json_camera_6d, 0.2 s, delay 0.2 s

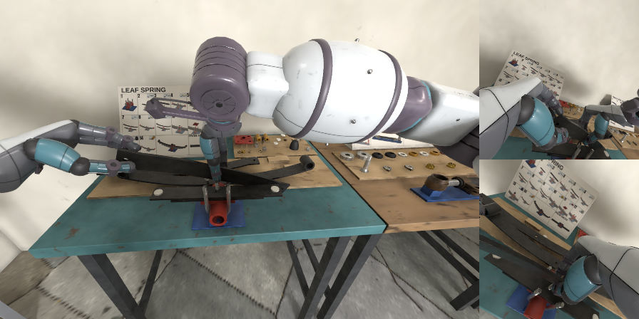R -58 32 465, 1 89 46, -10 -46 88, 3, tips 22 44 152, 29 66 153, 4 70 153. L -220 -5 361, 84 23 49, 23 67 -70, 28, tips 21 -34 153, 30 -82 154, 6 -81 154. Base. Head -4 31. Camera 401, 0 -86 -52
{"right": {"position": [-0.058, 0.032, 0.465], "rotation": [-0.995, 0.052, -0.086, -0.101, -0.462, 0.881], "gripper": 0.003, "thumb": [0.022, 0.044, 0.152], "index": [0.029, 0.066, 0.153], "middle": [0.004, 0.070, 0.153]}, "left": {"position": [-0.220, -0.005, 0.361], "rotation": [0.495, -0.705, -0.509, 0.231, 0.671, -0.705], "gripper": 0.028, "thumb": [0.021, -0.034, 0.153], "index": [0.030, -0.082, 0.154], "middle": [0.006, -0.081, 0.154]}, "base": [0.000, 0.000, 0.000], "head": [-0.070, 0.542]}

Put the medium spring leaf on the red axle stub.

{"right": {"position": [-0.058, 0.031, 0.461], "rotation": [-0.996, 0.047, -0.078, -0.091, -0.453, 0.887], "gripper": 0.000, "thumb": [0.028, 0.067, 0.144], "index": [0.029, 0.058, 0.150], "middle": [0.007, 0.053, 0.144]}, "left": {"position": [-0.220, -0.005, 0.360], "rotation": [0.495, -0.704, -0.509, 0.231, 0.672, -0.704], "gripper": 0.017, "thumb": [0.022, -0.038, 0.153], "index": [0.030, -0.077, 0.154], "middle": [0.006, -0.074, 0.154]}, "base": [0.000, 0.000, 0.000], "head": [-0.069, 0.542]}
